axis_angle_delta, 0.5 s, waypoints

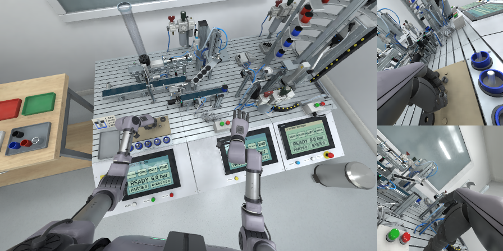R 523 -217 210, 56 -21 -80, 82 -2 57, 96, tips 15 -12 123, 26 105 124, 5 106 125, -16 106 122, -40 102 103. L 508 289 34, 2 -2 -100, -70 72 -3, 13, tips 15 -32 124, 22 -60 125, 5 -60 125, -11 -40 62, -27 -38 56. Base. Camera 216 6 886, 36 4 -93, 11 -99 0

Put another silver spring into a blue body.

right position: 0.0 0.0 0.0
left position: -5.4 -2.7 4.7; gripper: 0.0; thumb: 0.1 -0.6 -0.1; index: 0.0 0.3 -0.1; middle: 0.0 0.3 -0.1; ring: 0.0 -0.1 -0.4; little: 0.0 -0.1 -0.3
base: 0.0 0.0 0.0
